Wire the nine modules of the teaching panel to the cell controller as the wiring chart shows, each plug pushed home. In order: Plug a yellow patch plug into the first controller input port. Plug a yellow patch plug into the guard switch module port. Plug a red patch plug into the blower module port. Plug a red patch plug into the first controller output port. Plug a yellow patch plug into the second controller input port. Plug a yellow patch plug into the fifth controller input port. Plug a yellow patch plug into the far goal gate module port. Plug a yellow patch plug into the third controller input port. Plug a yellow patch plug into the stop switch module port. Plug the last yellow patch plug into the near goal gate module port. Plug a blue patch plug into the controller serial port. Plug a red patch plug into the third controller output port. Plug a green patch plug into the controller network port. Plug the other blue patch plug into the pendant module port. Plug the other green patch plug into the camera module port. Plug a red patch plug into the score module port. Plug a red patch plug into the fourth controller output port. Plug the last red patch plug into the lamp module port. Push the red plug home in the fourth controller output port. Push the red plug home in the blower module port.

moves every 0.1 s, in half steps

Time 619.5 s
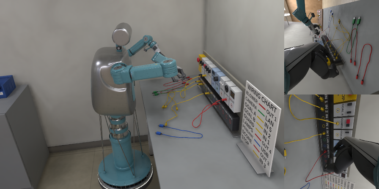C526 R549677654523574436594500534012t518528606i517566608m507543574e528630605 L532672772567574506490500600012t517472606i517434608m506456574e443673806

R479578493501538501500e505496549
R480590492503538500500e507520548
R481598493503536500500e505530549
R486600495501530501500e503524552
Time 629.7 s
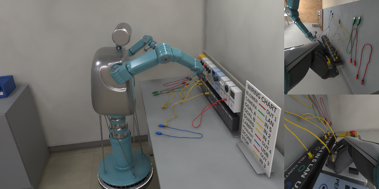C526 R596684669560580506490500600002t519534606i520557608m507545562e522609606 L532672772567574506490500600012t517472606i517434608m506456574e443673806

R514498497
R513500498
R516498498
R518498498
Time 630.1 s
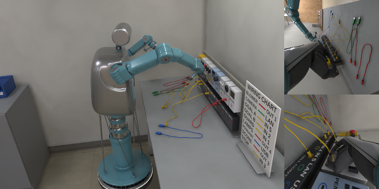C526 R597684669560580506490500599002t519534606i520557608m507545562e522610607 L532672772567574506490500600012t517472606i517434608m506456574e443673806

R521498498
R524500498
R524500498e509514505
R524498498e506514500
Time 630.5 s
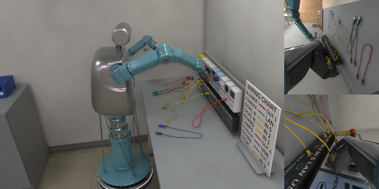C526 R599684669560580506490500599002t520534606i520557608m507545562e523611608 L532672772567574506491500600012t517472606i517434608m506456574e443673806

R520498497
hold
hold
R513498498t499514493i501486492
R507500498500500500500t499506497i500494497
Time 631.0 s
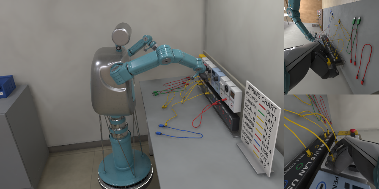C526 R600684669560580506490500599002t520534606i520557608m507545562e523612607 L532672772567574506490500600012t517472606i517434608m506456574e443673806

R503500500t500499500i499500500
R499500499i500501500e500502492 L501502499
R486492498501500490500t500498501i500502500e492494470 L497504489500506500500
R466482495502500483500t500497500i501503500e482478458 L494506475499514501500
